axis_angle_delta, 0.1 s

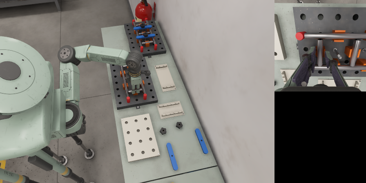R 576 185 79, 0 0 -100, 0 100 0, 26. Base. Camera 462 -431 1006, 11 54 -84, 98 -20 0

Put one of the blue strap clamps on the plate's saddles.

position: 0.0 0.0 0.6
